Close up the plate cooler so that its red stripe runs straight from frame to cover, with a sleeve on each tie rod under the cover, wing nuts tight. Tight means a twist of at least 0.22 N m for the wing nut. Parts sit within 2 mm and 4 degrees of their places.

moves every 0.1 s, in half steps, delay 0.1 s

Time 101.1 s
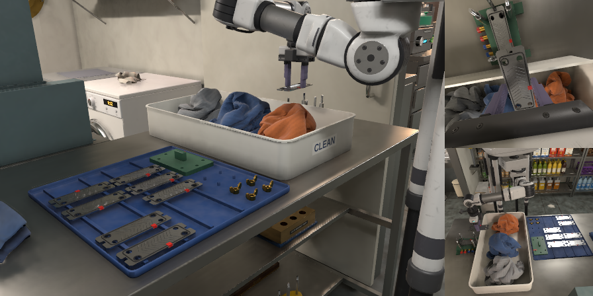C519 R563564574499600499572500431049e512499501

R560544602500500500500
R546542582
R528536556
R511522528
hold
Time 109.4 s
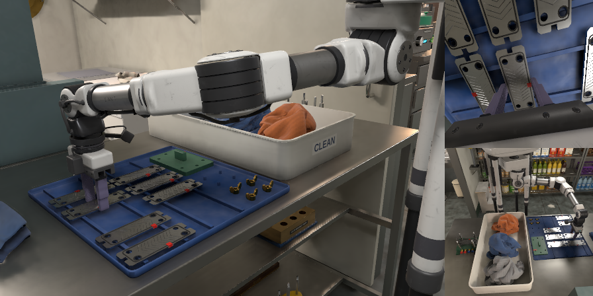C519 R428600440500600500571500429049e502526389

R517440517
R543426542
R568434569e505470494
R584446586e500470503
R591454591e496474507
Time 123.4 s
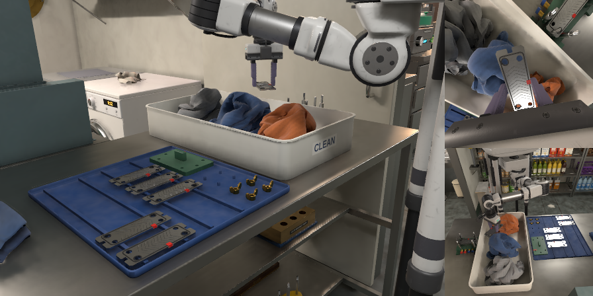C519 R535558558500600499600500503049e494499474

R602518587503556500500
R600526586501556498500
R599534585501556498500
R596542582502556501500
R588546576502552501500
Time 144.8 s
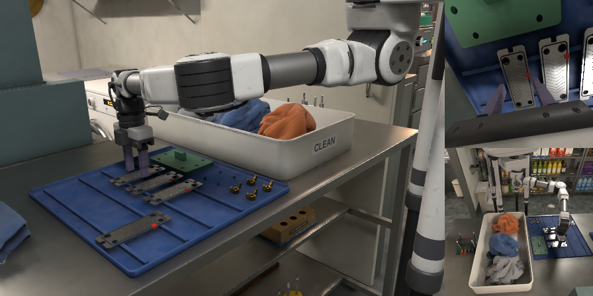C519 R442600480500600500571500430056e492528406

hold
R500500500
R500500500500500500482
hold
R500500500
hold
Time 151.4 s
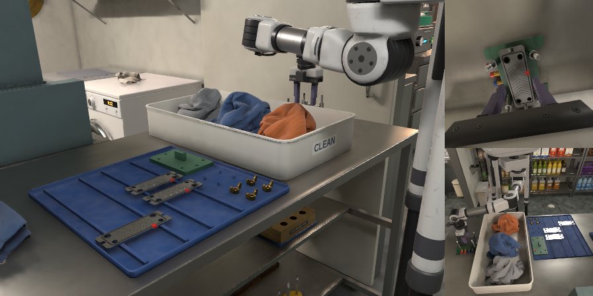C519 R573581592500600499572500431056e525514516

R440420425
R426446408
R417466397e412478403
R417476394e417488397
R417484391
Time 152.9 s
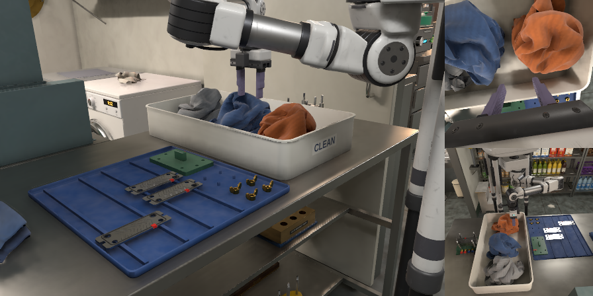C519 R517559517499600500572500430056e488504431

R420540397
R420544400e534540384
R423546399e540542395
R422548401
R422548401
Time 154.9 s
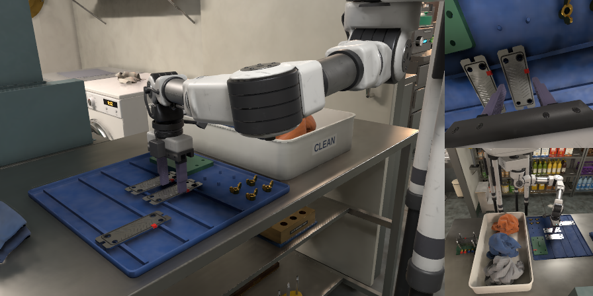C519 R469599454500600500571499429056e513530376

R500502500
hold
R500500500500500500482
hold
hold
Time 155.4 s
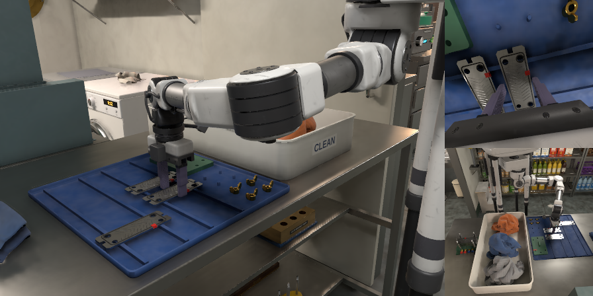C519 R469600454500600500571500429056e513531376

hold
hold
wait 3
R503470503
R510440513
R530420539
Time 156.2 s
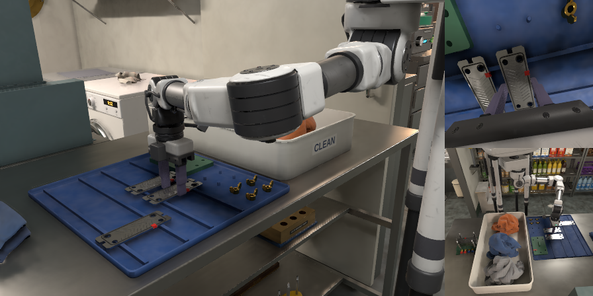C519 R469598454500600500571500429049e513530376

R552420566
R566426583
R571434590
R572438591
R574438592500498500500e452470572
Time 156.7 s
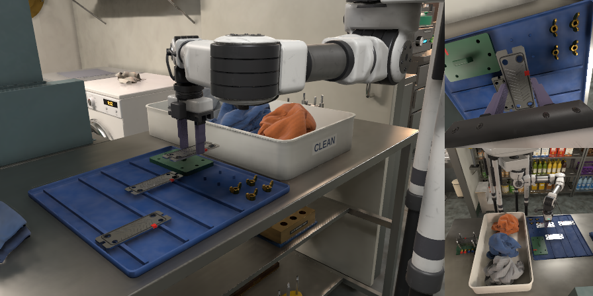C519 R482579471500600500571500429049e506519384

R572440594
R572442594
R574444595
R575448596
R577460598
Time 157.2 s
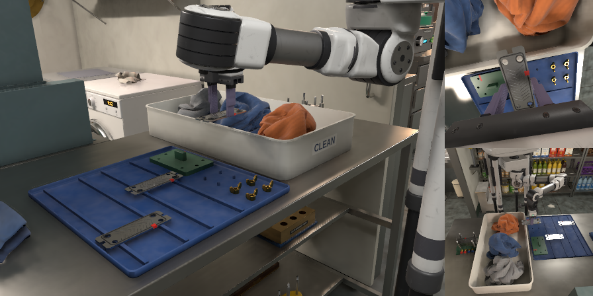C519 R500563495499600499571500430049e493510406

R580474600
R580486603
R582494604
R580500606
R582502604
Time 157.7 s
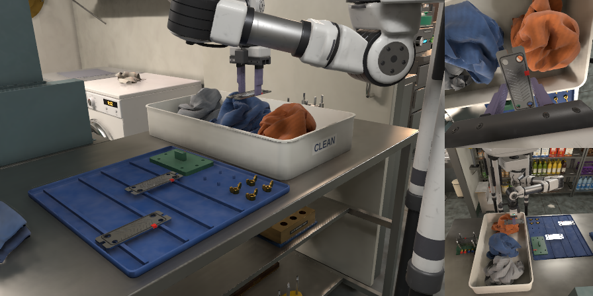C519 R520557522500600499571499430049e488501438

R582502604
R582504604
R580506606e539506626
R579510605500498500500
R580518603
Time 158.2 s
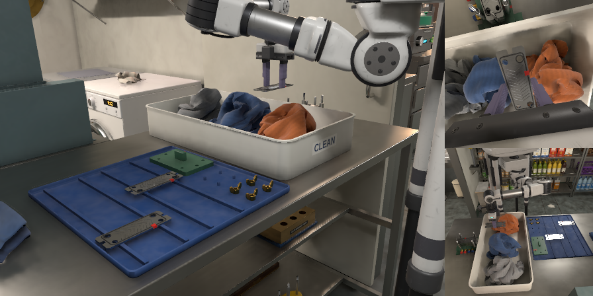C519 R541557549500600499571499430049e494499473

R579524602
R579532602503500500500
R576538602
R574542598
R569544591
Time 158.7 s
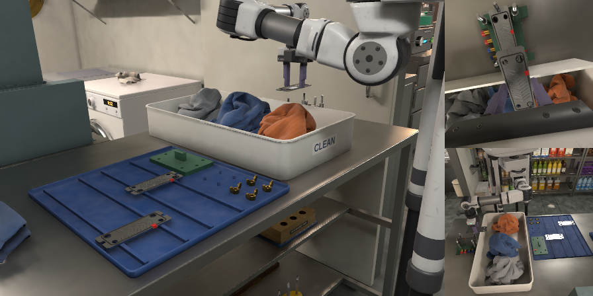C519 R564565579500600498572499431049e516505507

R552540571
R534534550
R513520525
R503508508
hold
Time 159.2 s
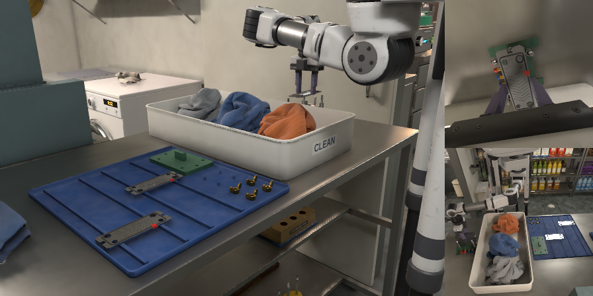C519 R574573592499600499572499431049e526510516

hold
hold
hold
R499514502
R499528502
R500532500
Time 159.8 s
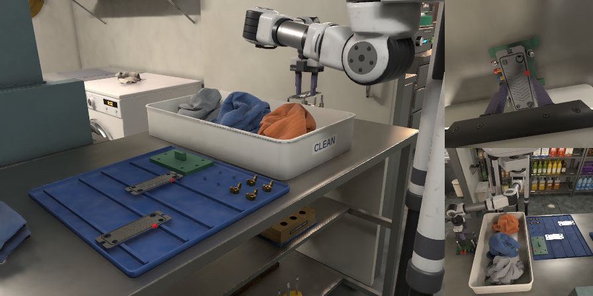C519 R574575592500600499572500431049e526511516

R500526500
R500534500
R500544500
R500538500
R498518499500500500514
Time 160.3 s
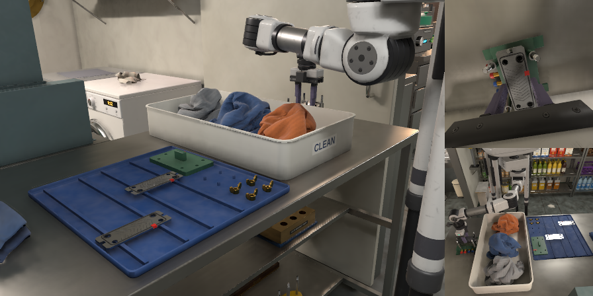C519 R574585592499600499572500431049e526515517

R500504500500500500507
hold
hold
hold
hold
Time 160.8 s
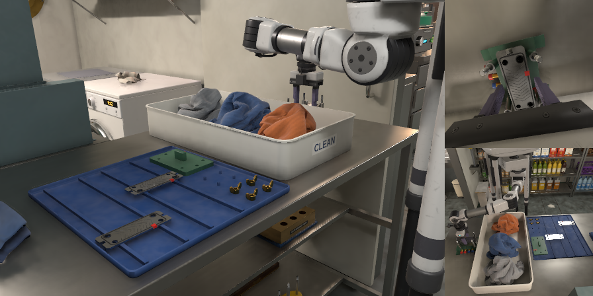C519 R574586592499600499572500431059e526516517

hold
hold
R498470499
R495436493
R479410472
R463408445
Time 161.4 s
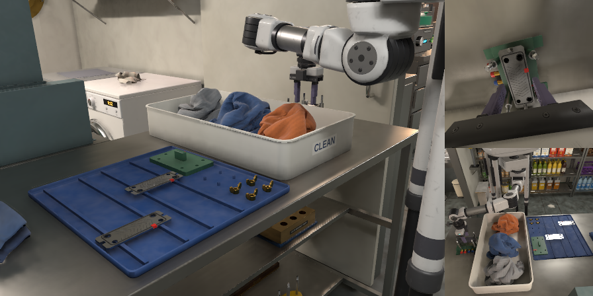C519 R574580592499600499572500431056e526513516

R443424419
R433446403
R427466395
R425476391
R425482388
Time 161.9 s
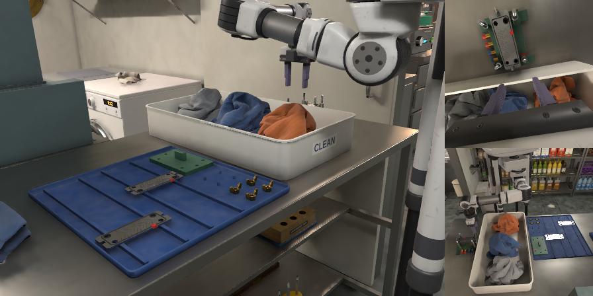C519 R560562572500600500572500431056e508502498

R425486388
R422490388e440500377
R422494388
R424496389
R425496388
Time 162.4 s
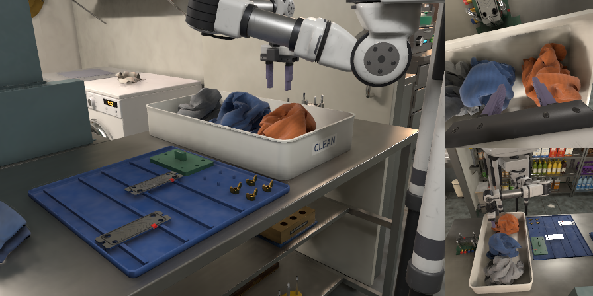C519 R541559543500600500572500431056e492500467

R425502388
R424506389
R424512389
R424518389500502500500
R425522391
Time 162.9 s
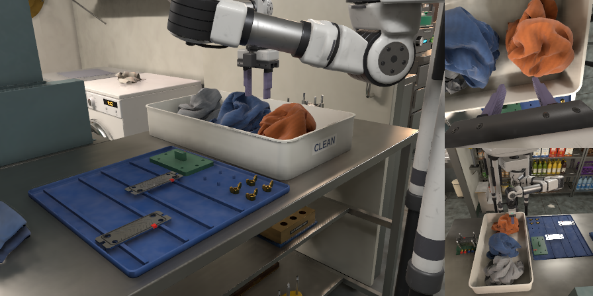C519 R522559514500600500572500431056e488503430

R425524391
R427528392497500500500
R427532392
R428532393
R427532395
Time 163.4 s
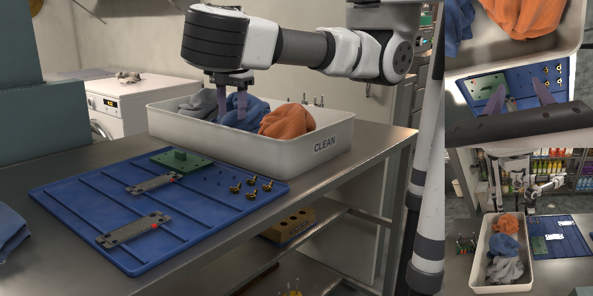C519 R503566486500600500571500430056e498511396

R425532394
R425532394
R428530393e565528434
R427530395e561528442
R427532395e555524455
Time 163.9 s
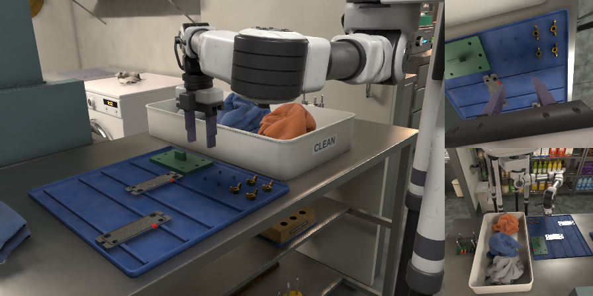C519 R484574458500600500571500430056e516519373

R427532395
R425532394
R425528394
R428534396
R435536404500502500500
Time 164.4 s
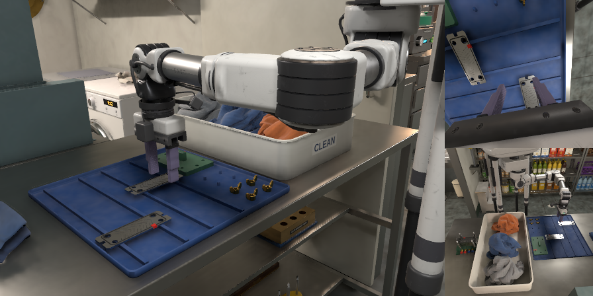C519 R466582430500600500571500430056e528524364

R448538429
R467536456
R484522481
hold
R500502500
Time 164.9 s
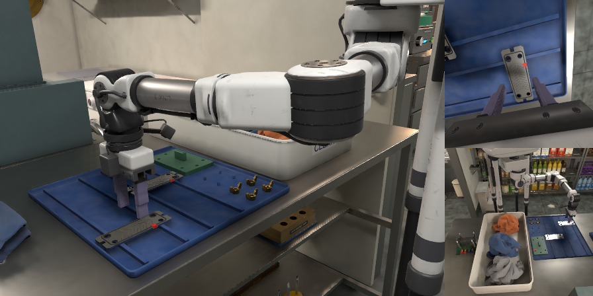C519 R455591414501600500571499429056e530528363

hold
hold
hold
R500528500
R500552500
R499550502
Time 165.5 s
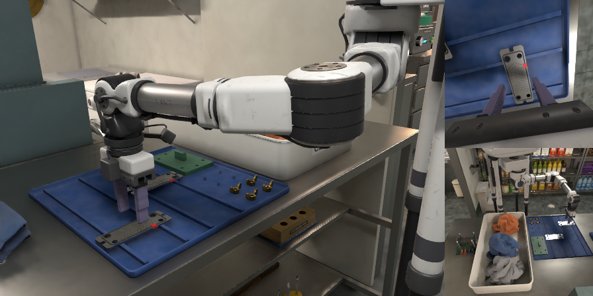C519 R455595413501600500571499429056e530529363

R499528502
hold
hold
R500500500
R500500500502500501482
hold
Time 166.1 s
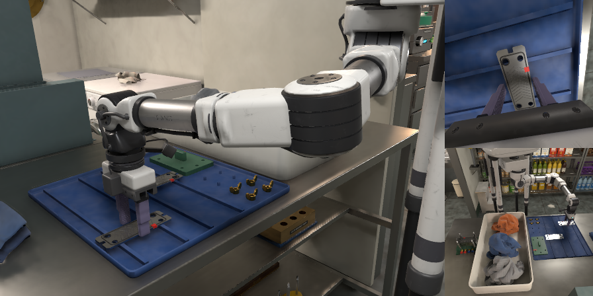C519 R455600414500600500571500429056e530532364

hold
hold
hold
hold
hold
hold
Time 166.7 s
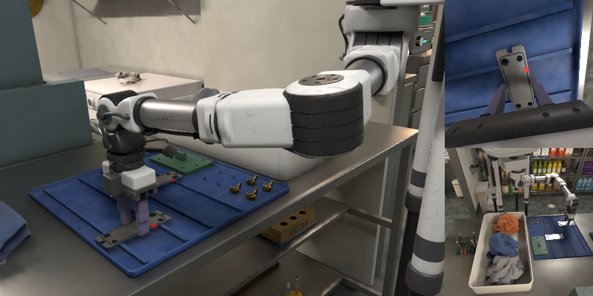C519 R455600414500600500571500429049e530532364

R503472505
R511442518
R529428549
R547436583
R558448605
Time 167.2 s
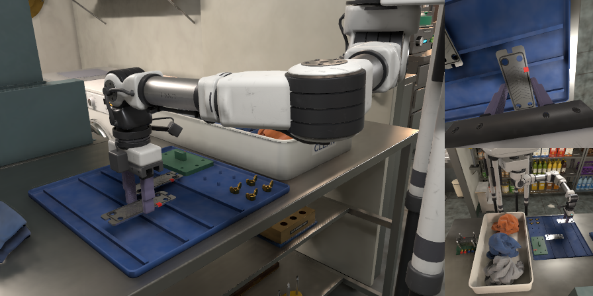C519 R458589421499600500571501429049e530527363

R561456610498500499500
R565460611e457482532
R564462613e452484538
R564462613e447484544
R562460612
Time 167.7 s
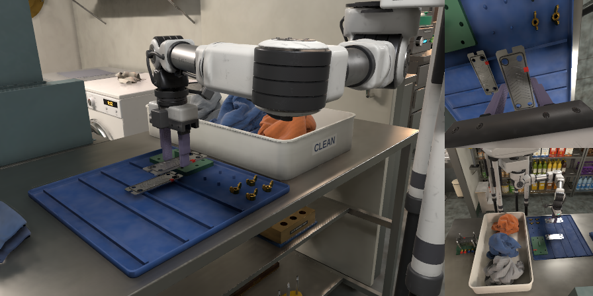C519 R474578449500600499571500429049e520521370

R562462612
R562464612
R562462612
R562460612502498501500
R565462611
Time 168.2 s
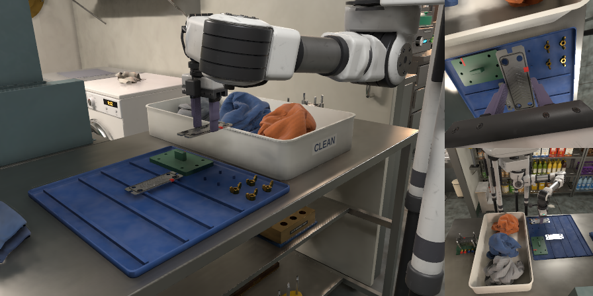C519 R490568478500600499571500429049e504514387

R564464613
R564468613501500498500
R564472613
R565478614
R564482616e479484632
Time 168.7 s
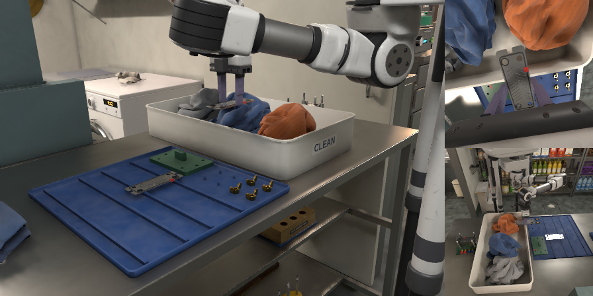C519 R508559511499600499572500430049e489503423

R566486617
R564488616
R564488616
R566490617
R566492617
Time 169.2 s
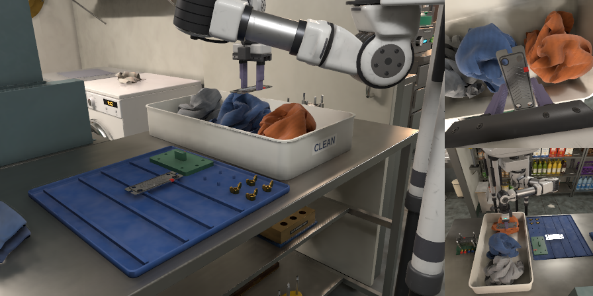C519 R523556538500600499572499430049e489500451

R564496616
R564504616
R564516616
R561530610
R554542599
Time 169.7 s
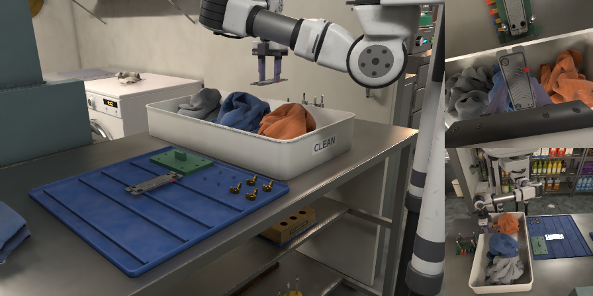C519 R539557568500600499572499430049e500500484

R537548571503498500500
R520548541
R505532515
hold
hold
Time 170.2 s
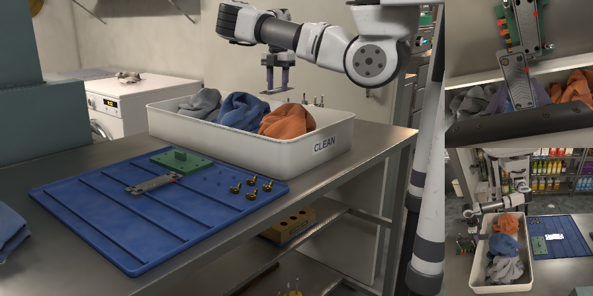C519 R547567582499600500572500431049e509506500

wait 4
R498500499
hold
hold
hold
B497498500
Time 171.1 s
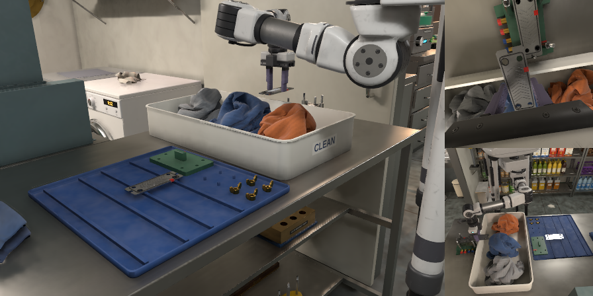C519 R546567581500600500572500431049e508506499

B490491500
B481481500
B472471500
B467466500
B466465500
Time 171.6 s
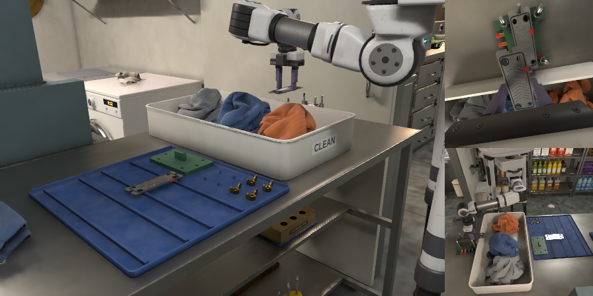C519 R558567586500600500572500431049e517507502

B469469500
B476476500
B486485500
hold
hold
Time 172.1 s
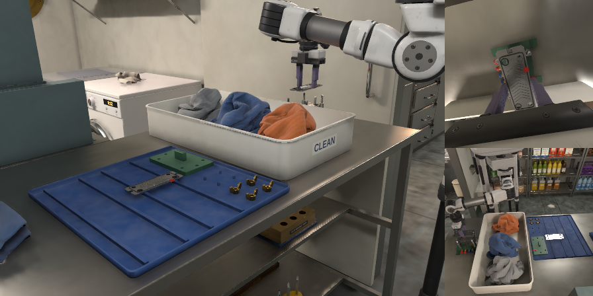C519 R575567592499600500572500431049e536506510

hold
hold
hold
hold
hold
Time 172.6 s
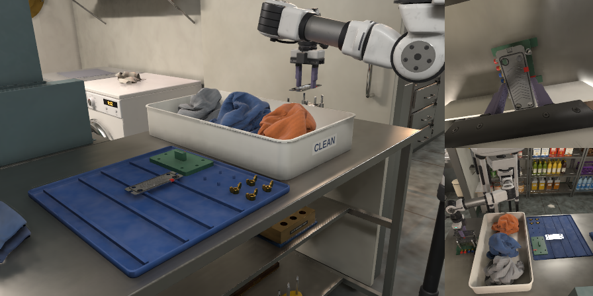C519 R574567592500600500572500431049e536506510

R500512500e497498500
R502522501
R502528501
R502526501
R500514500
R500504500
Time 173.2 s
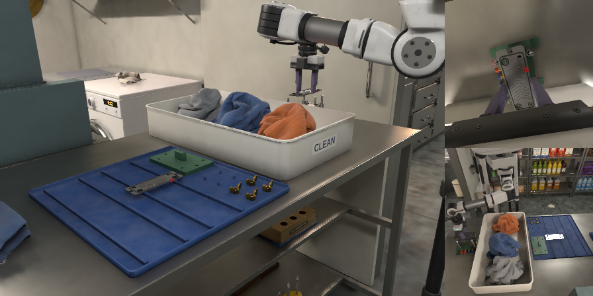C519 R574572592499600500572500431049e536508511

hold
hold
R500516500
R500530500
R500532500
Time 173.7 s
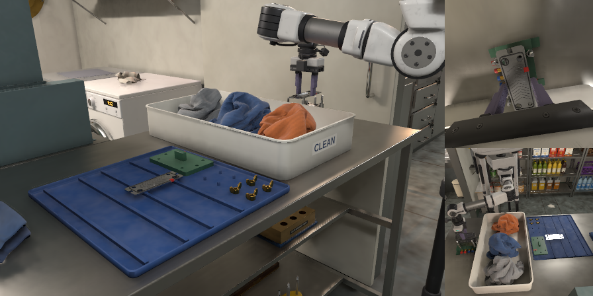C519 R574575592499600500572500431049e535509511

R500526500
R500532500
R500538500
R500530500
R500516500500500500514
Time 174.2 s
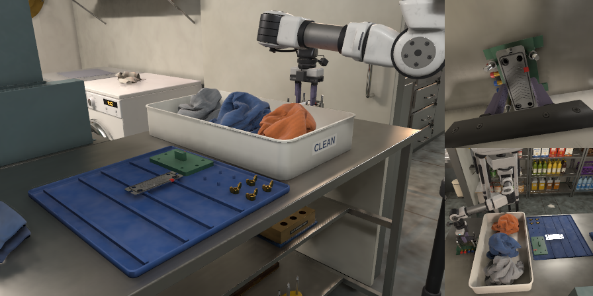C519 R574584592500600500572500431049e535513511

R500504500500500500507
hold
hold
hold
hold
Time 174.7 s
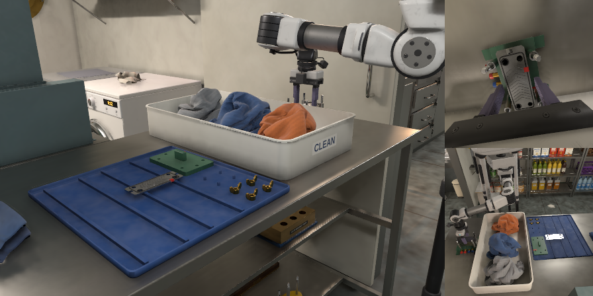C519 R574585592500600500572500431056e535514511

hold
hold
R498470499
R492438493
R474414472
R451412447
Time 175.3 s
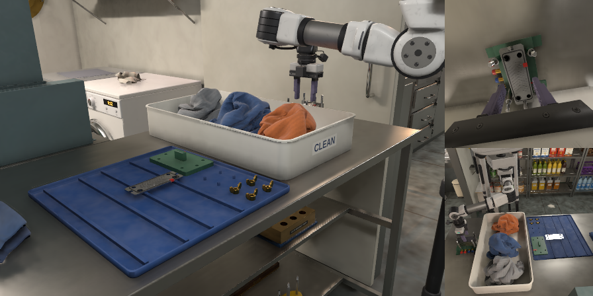C519 R573577591500600500572500431056e535511511

R428430427
R416452414
R411470407
R408480405
R406486404
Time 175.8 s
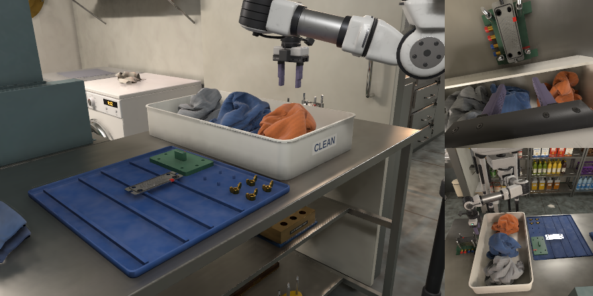C519 R554562571500600500572501431056e523502489

R406488404497502500500
R408488405
R408490405
R408490405
R408494405
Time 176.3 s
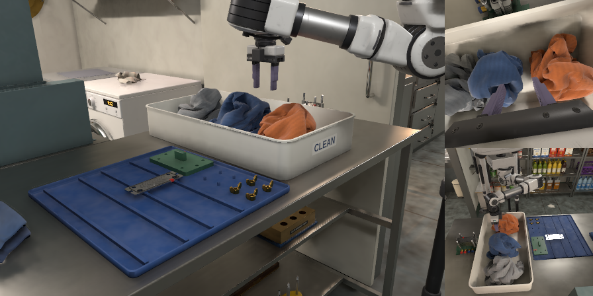C519 R530559546500600500571500430056e516500459

R408500405
R409510406
R408522408
R409530409500500500500
R412538409
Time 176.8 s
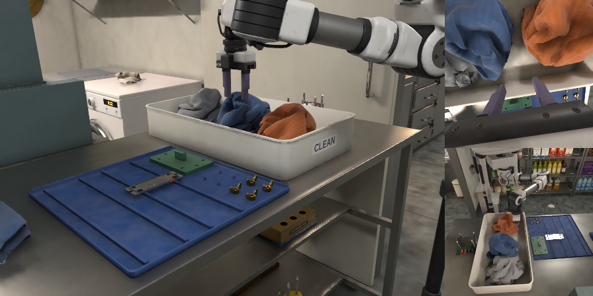C519 R506561521500600500571500430056e517503433

R412540409
R411544410
R413544412
R413546412
R414546410
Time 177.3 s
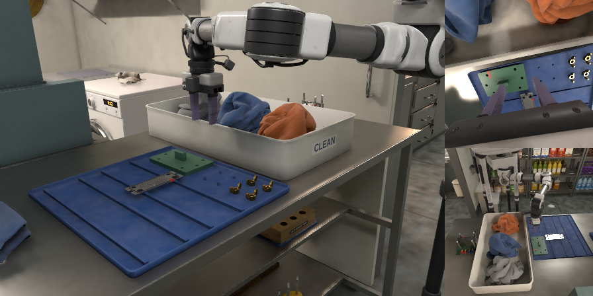C519 R484572497500600500571500430056e521510416

R414546410
R414544413
R416546414
R422548419500502500500
R442546439
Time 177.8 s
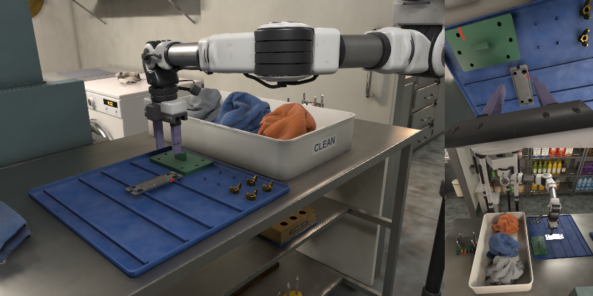C519 R462584474500600500571500430056e524517408

R463542463
R483526486
hold
hold
hold
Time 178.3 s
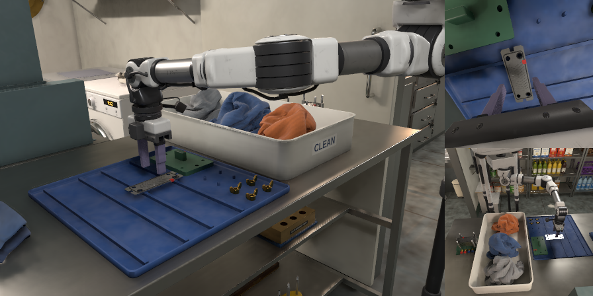C519 R456591467501600500571500429056e524522408

hold
hold
R499498502
hold
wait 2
R500530500
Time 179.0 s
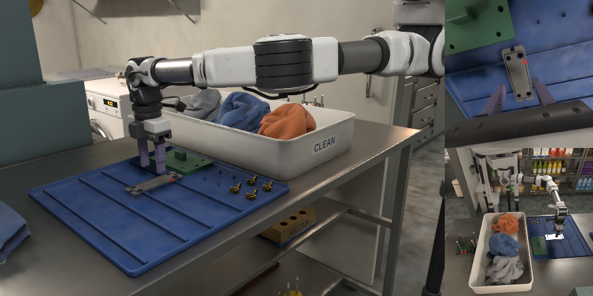C519 R455591467500600500571500429056e524522408

R501556498
R501554498
R500530500
R500510500
hold
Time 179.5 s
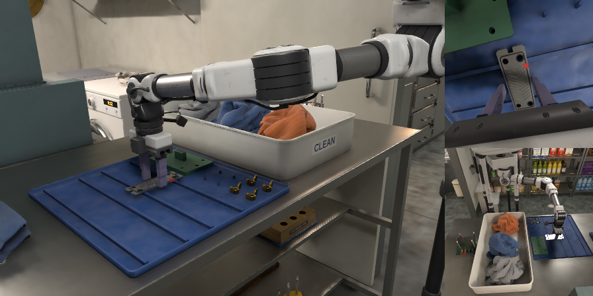C519 R456600467500600500571500429056e523527409

hold
R500500500500500500482
hold
hold
hold
hold
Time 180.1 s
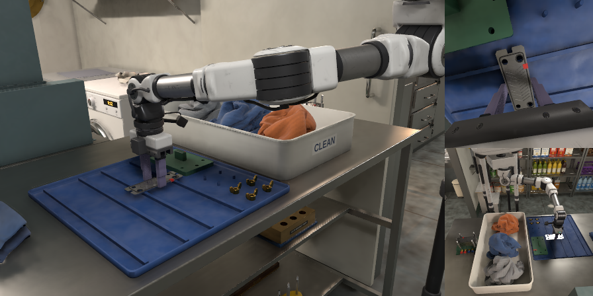C519 R456601467500600500571500429049e524527409

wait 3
R505470504
R512440513
R534420534e502466494
R558420558
R572424575
